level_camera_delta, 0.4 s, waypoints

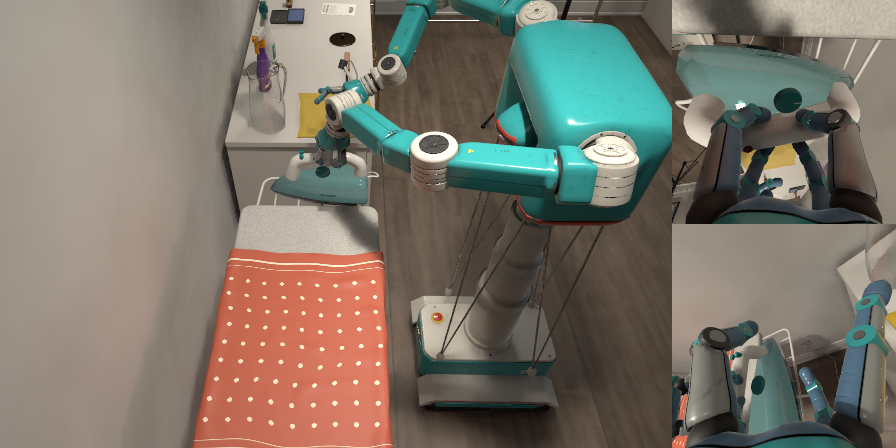R -35 912 1232, -86 46 -22, 44 89 13, 66, tips 0 -44 123, 94 0 111, 0 35 123, -95 0 110. L -27 949 1083, -19 94 27, -71 6 -71, 36, tips 0 26 123, 28 0 123, 0 -23 123, -23 0 123. Camera 1944, -1 75 66, 100 1 0

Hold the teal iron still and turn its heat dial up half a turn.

R497506486491500506469t500518500i502500498m500485500r498500498 L501500500500500499486t500470482i458500471m500539471r540500470
